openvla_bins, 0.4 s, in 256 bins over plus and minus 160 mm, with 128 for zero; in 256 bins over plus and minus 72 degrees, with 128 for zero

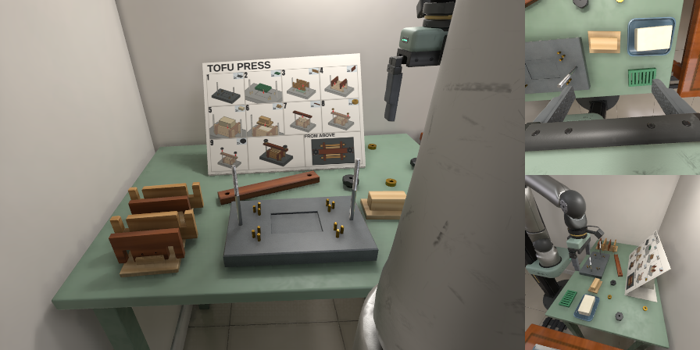R 266 -104 476, 6 86 50, 100 -6 -2, 110. Base. Camera 1156, -6 -86 -50

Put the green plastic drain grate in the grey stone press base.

131 132 127 128 128 128 255 128 128 128
